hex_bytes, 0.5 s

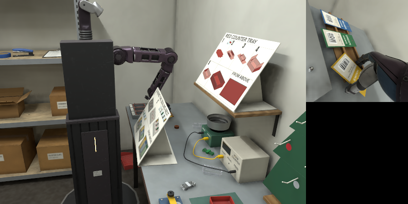R 83 683 1573, 8 99 -9, 75 0 66, 67, tips 12 0 105, 20 79 105, 5 79 105, -8 34 55, -18 33 50. Base. Camera 705, 0 35 94, 100 -1 0

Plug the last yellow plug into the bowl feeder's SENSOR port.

8047FB81C8008008004638028268008007C28008007C2800800800800800800800800800800
